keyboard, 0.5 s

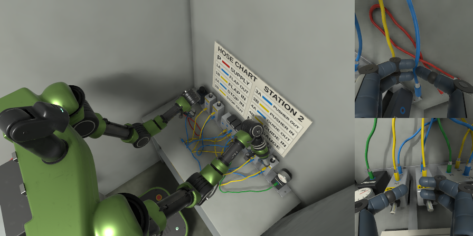R 291 1101 420, 7 100 5, -55 0 84, 18, tips 0 -18 130, 12 16 131, -12 17 131. L -49 1209 764, 18 98 4, -92 15 36, 0, tips 0 11 130, 12 -6 131, -12 -6 131. Base. Camera 1277, -8 85 52, 100 10 0

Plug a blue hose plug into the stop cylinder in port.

R> x1 L> d10 r11 w2 i2 e14 j3 x1
